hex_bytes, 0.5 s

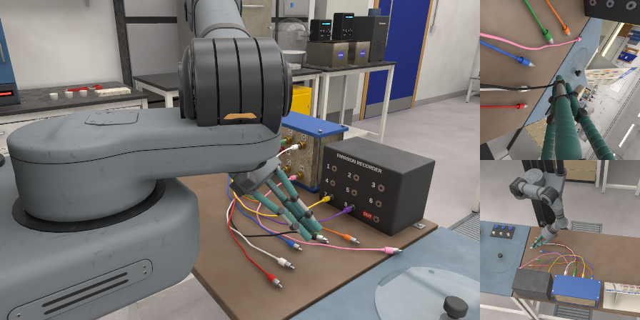R 142 395 603, 67 65 -35, 69 -38 61, 16. Base. Camera 473, 0 37 93, 100 0 0

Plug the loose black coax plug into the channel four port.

9BCC1667D3ACA743CCFF1800800800
